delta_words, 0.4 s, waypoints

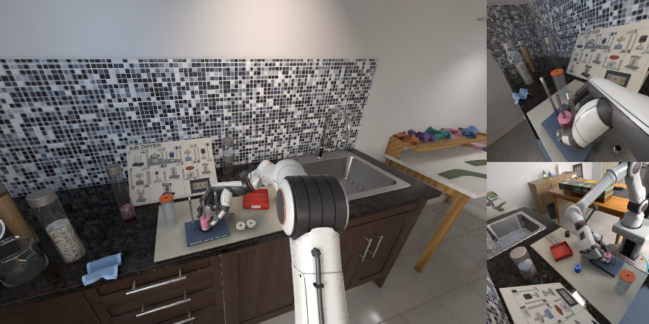R -142 548 590, -48 70 -53, -74 -1 67, 28, tips 21 33 176, 21 101 178, 9 61 105, -14 57 93, -30 55 84. Camera 618, 0 46 89, 100 0 0

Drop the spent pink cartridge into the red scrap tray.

R right 0 tipnear 1 close 7t500506500i500494500m500500500r500500500l500500500
